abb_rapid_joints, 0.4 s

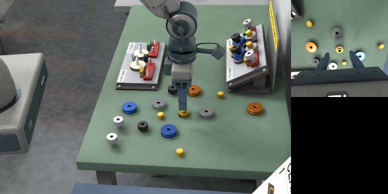R joints -2 36 -6 104 6 40 1, 568 -21 59, 0 1 -100, -16 -99 -1, 59. Torso joints 573. Base. Camera 502 -984 790, -3 80 -60, 100 -2 -7
MoveAbsJ [-2.2,36.4,-6.2,103.9,6.3,40.1,1.3], vmax, fine, tool0;
g_MoveTo 59.2;
Set_torso [572.8];
Set_base [0.0,0.0,0.0];

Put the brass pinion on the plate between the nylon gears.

MoveAbsJ [-2.0,38.6,-5.9,104.2,6.6,37.6,1.1], vmax, fine, tool0;
g_MoveTo 30.2;
